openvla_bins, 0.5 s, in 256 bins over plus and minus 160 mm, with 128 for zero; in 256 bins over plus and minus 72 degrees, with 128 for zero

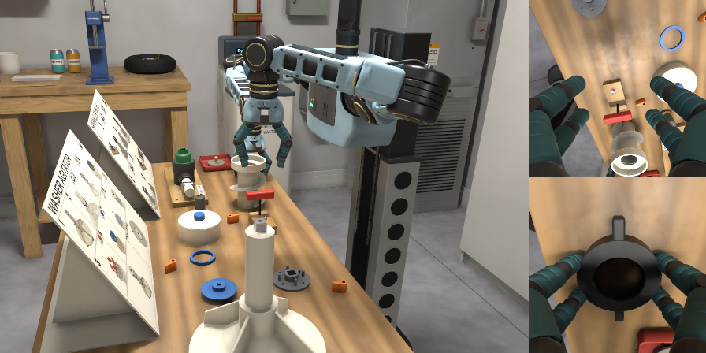R -44 -8 1514, -2 93 36, -96 8 -27, 62, tips 19 -38 130, 19 41 131, -19 40 131, -19 -37 131. L -5 -39 1024, -2 93 37, -100 -1 -3, 59, tips 19 38 131, 19 -38 131, -19 -38 131, -19 38 131. Base. Camera 568, 2 -93 -37

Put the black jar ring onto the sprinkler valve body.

119 88 109 129 128 128 108 128 128 128 128 128 128 128 128 128 128 128 128 128 128 128 128 128 128 136 128 128 128 128 128 128 128 128 128 128 128 128 128 128 128
